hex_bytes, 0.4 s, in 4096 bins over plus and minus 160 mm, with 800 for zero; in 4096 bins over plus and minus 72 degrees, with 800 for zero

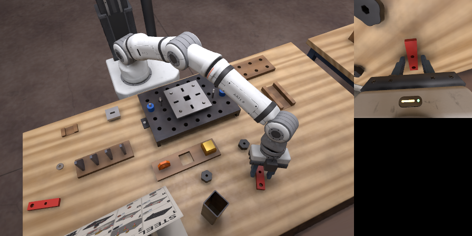R 253 724 243, -4 96 -26, 99 0 -14, 44. Base. Camera 1522, -4 83 55, 100 5 0

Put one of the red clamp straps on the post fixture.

80A8018278008008009AA800800800
